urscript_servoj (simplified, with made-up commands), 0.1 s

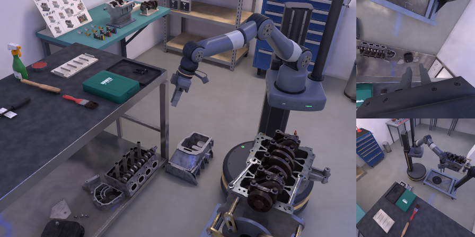R joints 50 59 32 -1 66 27, 522 -549 1058, 24 -30 -92, 95 25 17, 22. Torso joints 530. Base. Camera 1714 -376 1864, -80 -10 -60, -14 99 2
servoj([0.8679, 1.0232, 0.5635, -0.0127, 1.1589, 0.4776])
rq_move(205)
set_torso([0.530])
set_base([0.000, 0.000, 0.0000])

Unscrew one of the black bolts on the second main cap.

servoj([0.7616, 0.9984, 0.5745, -0.0045, 1.2426, 0.8842])
